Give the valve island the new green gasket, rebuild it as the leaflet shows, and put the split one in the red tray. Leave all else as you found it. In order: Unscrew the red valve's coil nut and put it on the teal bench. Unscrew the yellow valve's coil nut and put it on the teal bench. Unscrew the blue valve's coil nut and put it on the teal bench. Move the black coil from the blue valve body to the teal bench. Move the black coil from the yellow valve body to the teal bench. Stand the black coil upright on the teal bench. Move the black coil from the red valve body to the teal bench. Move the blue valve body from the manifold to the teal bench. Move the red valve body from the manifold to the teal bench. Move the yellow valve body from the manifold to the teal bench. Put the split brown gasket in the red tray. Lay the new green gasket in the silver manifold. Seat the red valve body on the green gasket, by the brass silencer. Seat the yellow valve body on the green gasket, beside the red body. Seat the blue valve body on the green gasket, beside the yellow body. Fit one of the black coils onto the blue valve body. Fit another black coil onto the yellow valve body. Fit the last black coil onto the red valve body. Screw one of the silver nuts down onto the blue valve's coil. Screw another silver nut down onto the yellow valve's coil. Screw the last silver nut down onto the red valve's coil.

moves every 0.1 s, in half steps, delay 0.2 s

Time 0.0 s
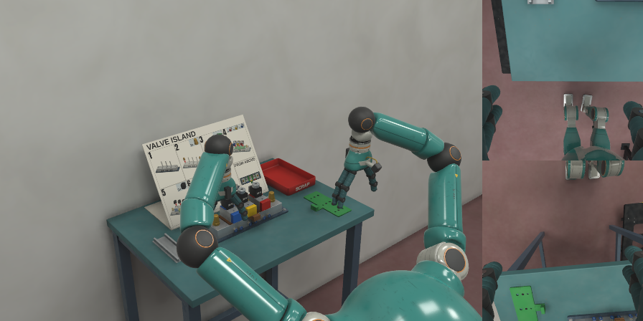C526 R579701601500600500418500443126t500425646i512574647m488574647e643679611 L482706573500600501582499557126t500575645i512426647m488426647e471679505

hold
R500494500 L500494500e496506505
R501480498e501480496 L501480498e488508514
R501464496e504464493 L501464498e491496513
R500452497502500501500e502456491 L501452498502500501500e501472508
R500446500e498454490 L501446498e510458503
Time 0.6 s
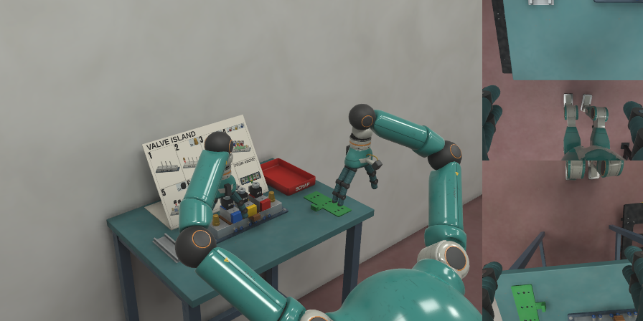C526 R579698601500600500418500443126t500425646i512574647m488574647e643677611 L483703573500600501582499557126t500575645i512426647m488426647e470680507

R500452500e498456493 L500450500e511456502
R500460500e500460494 L499458502e508458499
R499462502e502460494 L499464502e506460500
R499466502e502460494 L499468502e504462498
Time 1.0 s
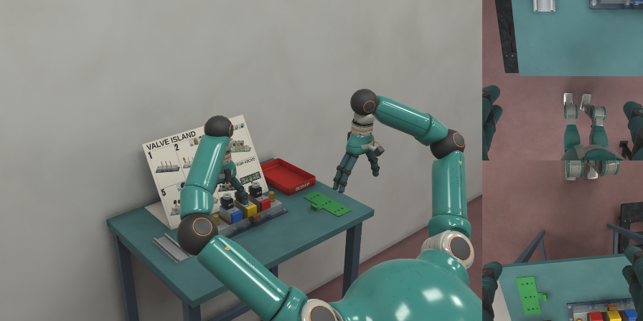C526 R579687600499600500418500443126t500425646i512574647m488574647e643667609 L483692572500600502582499557126t500575645i512426647m488426647e472672508

R499478502498500499500e504468498 L499478502498500499500e501468498
R500494503 L499494502
hold
R499500502
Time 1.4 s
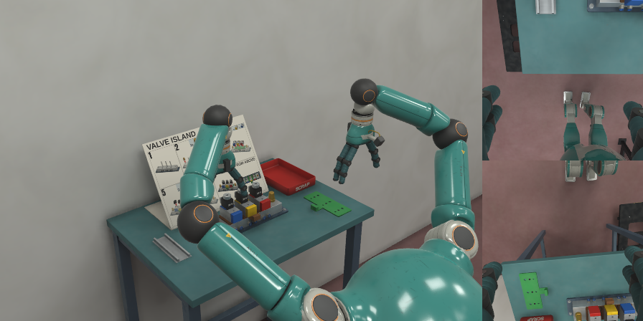C526 R579681601500600500418500443126t500425646i512574647m488574647e644658608 L482686573500600501582499557126t500575645i512426647m488426647e473663507

hold
hold
hold
hold
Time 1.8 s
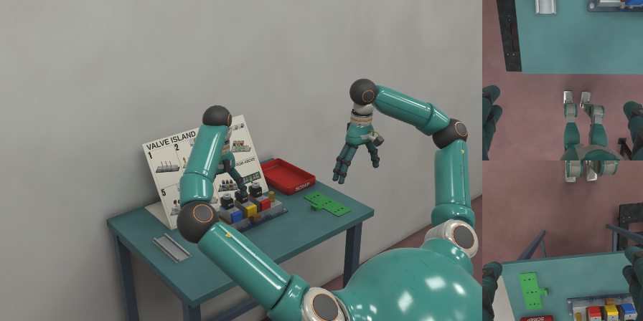C526 R579681601500600500417500444126t500425646i512574647m488574647e644659608 L482686573500600501582499557126t500575645i512426647m488426647e473664507

hold
L500500500
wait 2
B502500500
B509499501
B522497503
B536496505
B547495507
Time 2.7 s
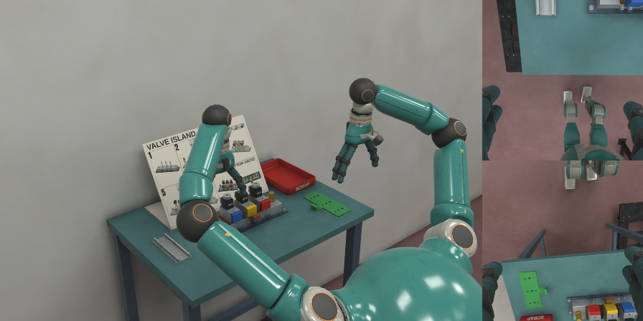C526 R578681602500600500418500443126t500425646i512574647m488574647e643659609 L481686574500600501582499557126t500575645i512426647m488426647e472664509

B555494508
B560493508
B560493508
B558494508
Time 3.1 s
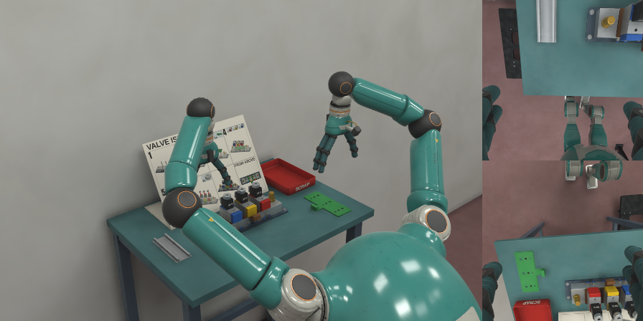C526 R563681624500600500419500441126t500425646i512574647m488574647e627659633 L467686593500600501580499559126t500575645i512426647m488426647e459664528

B552495507
B543496506
B531496504
B518498502
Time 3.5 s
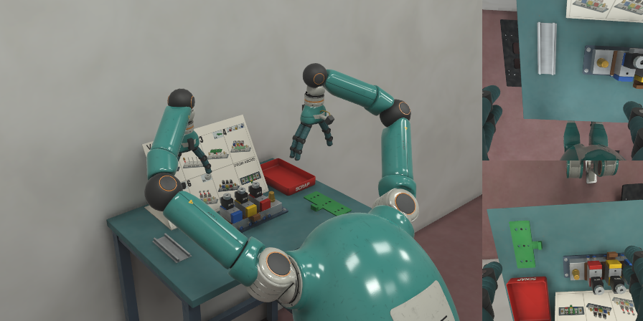C526 R550681642500600499420500440126t500425646i512574647m488574647e616659650 L454687610501600501579499561126t500575645i512426647m488426647e449664542

hold
hold
hold
hold
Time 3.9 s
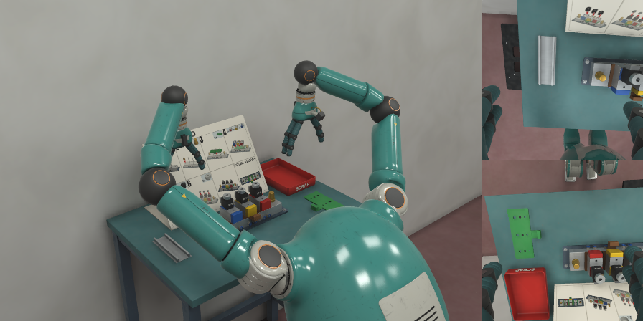C526 R546681648500600499420500439126t500425646i512574647m488574647e610659658 L451687615501600501579499561126t500575645i512426647m488426647e444664549

hold
hold
hold
hold
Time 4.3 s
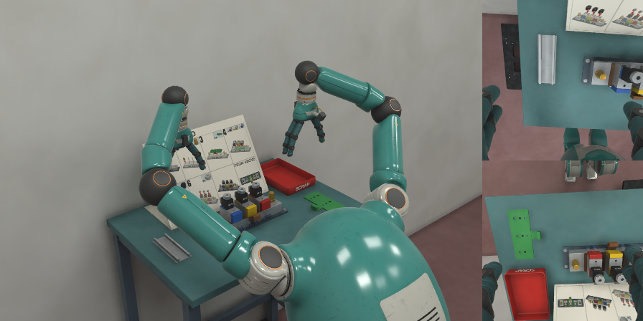C526 R546681647500600500420500439126t500425646i512574647m488574647e610659658 L451686615500600501579499561126t500575645i512426647m488426647e445664548

hold
R492506503500516500500t500502500i500498500m500498500 L490500484
R482512506500538500500t500511500i500489500m500489500 L476500464
R469520508500566500500t500512500i500488500m500488500 L458500438e481498436
R460526510500588500500t500510499i500489499m500489499e475502505 L447500417e481496415
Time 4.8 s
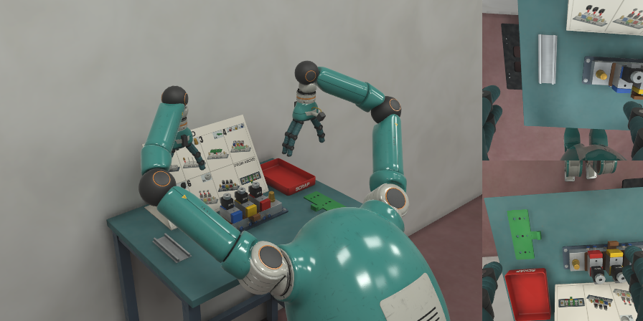C526 R545682648500600500418500443126t500426646i512573647m488573647e610659658 L450686613500600501579499561126t500575645i512426647m488426647e444664547

R456530512500598500500t500507499i500490499m500490499e469502505 L443498406e483498406
R453532515500602500500t500506500i500489500m500489500e472494499 L441498407e489500409
R453532515500604500500t500506500i500488500m500488500e470498501 L441498407e496498412
R454532513500604500500t500506500i500488500m500487500e465504504 L444500412e503500420
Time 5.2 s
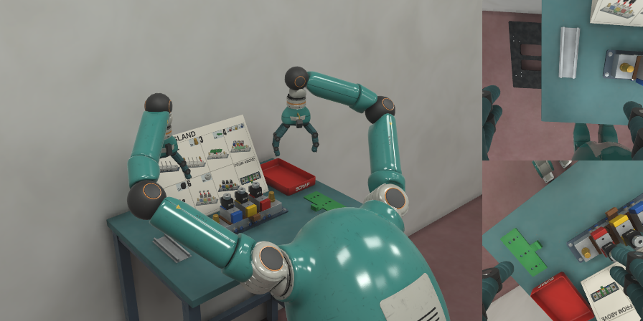C526 R536688650500600500400500509099t500440645i512556646m488556646e603658658 L438686594500600501579499561126t500575645i512426647m488426647e439664526

R453532515500604500500t500508500i500488500m500488500e467502501 L460502439e503502444
R456530515502598501500t500508500i500488500m500488500e470494495 L482502474
R474518509502562501500t500509500i500495500m500495500
R492506503t500509500i500495500m500495500
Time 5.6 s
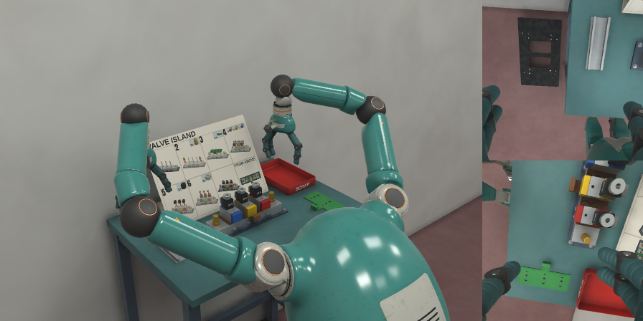C526 R527694653501600499429501570080t500447646i512544646m488543646e597658658 L429687579501600502579499561126t500575645i512426647m488426647e440664514

Rt500509500
Rt500509500
Rt500510499i500490499m500490499
R500502500500502500500t500503500i500496500m500496500 L500500500
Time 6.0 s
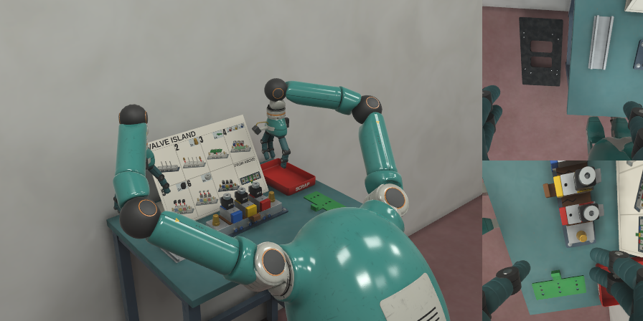C526 R524696654500600500450500587062t500458646i512536647m488536647e595658658 L428687579500600501579499561126t500575645i512426647m488426647e440664514

R493506502500514500500t500505500i500495500m500495500
R486514504500530500500t500505500i500496500m500496500e488508505
R475524508500556500500m500495500e479514509
R467534511500576500500t500505500i500495500m500495500e473508503
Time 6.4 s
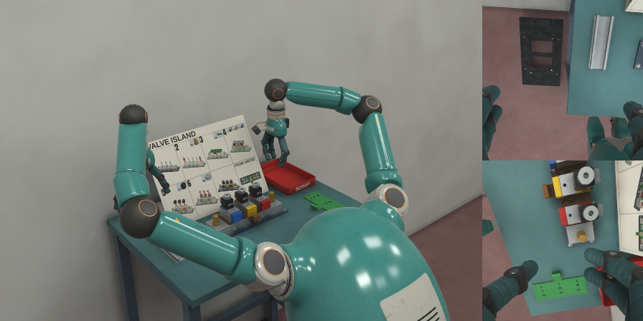C526 R523697655500600500457500590047t500466645i512530646m488530646e594658658 L428687579500600501579499561126t500575645i512426647m488426647e440664514

R461538511500586500500t500505500i500496500m500496500e471500496
R461538511500588500500i500496500m500496500e471502496
R461538511502590501500t500504500i500496500m500496500e468514504
R461538511502588501500t500504500i500496500m500496500
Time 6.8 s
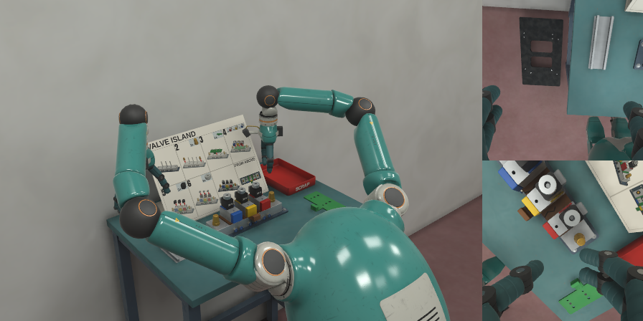C526 R515704657500600500512500599035t500473645i512525646m488524646e587659658 L428687579500600501579499561126t500575645i512426647m488426647e440664514

R468536509500578500500t500504500i500496500m500496500
R476532506500562500500t500504500i500496500m500496500
R486534504502536501500t500504500i500496500m500496500
R495536503t500504500i500496500m500496500
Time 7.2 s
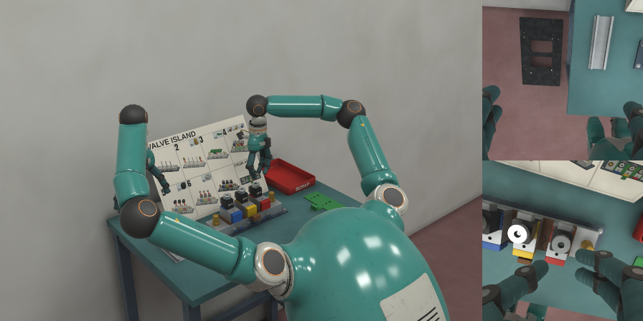C526 R508712659501600500567500574026t500477645i512520646m488520646e581662659 L428687579500600501579499561126t500575645i512426647m488426647e440664514

R499532502499502502500t500504500i500496500m500496500
R500526500t500504500i500496500m500496500
R500516500t500504500i500496500m500496500
R498508499500498500500t500505498i500496499m500496499
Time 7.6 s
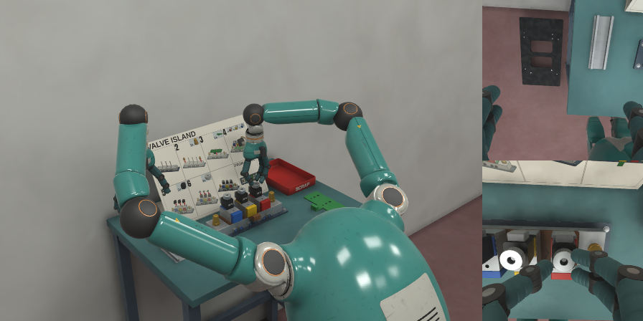C526 R507719660500600500575500567017t500482645i512516646m488515646e581664660 L428687579500600501579499561126t500575645i512426647m488426647e440664514

Rt500507497i500494498m500495498
hold
Rt500508497i500493497m500494497
Ri500492497m500493498
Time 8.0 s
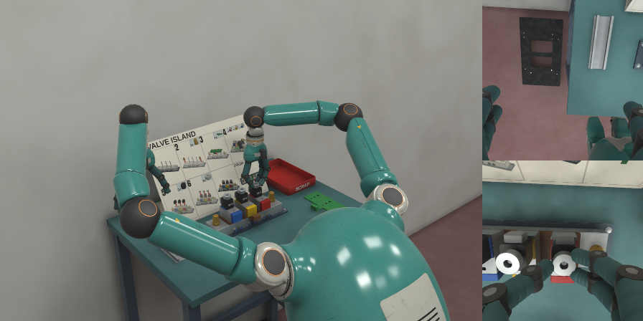C526 R507720660500600500574500567017t500482645i512517647m488515646e581664660 L428687579500600501579499561126t500575645i512426647m488426647e440664514

R500504500500496500500t500509497i500491497m500493498
R500502500500486500500
R500502500500472500500t500511496i500490497m500492497e497500500
R499502502500454500500
R497502500500438500500t500513495i500489496m500491497
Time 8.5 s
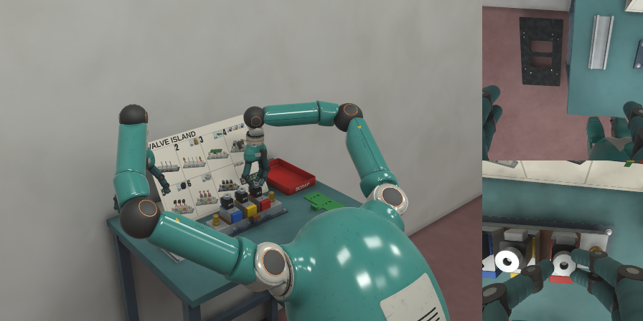C526 R507721660500600500567500574016t500482645i512517646m488515646e581665660 L428687579500600501579499561126t500575645i512426647m488426647e440664514

R497502500500416500500
R497502500500396500500t500514494i500488495m500489496e498516509
R497502500500388500500
R497502500500386500500e498516509
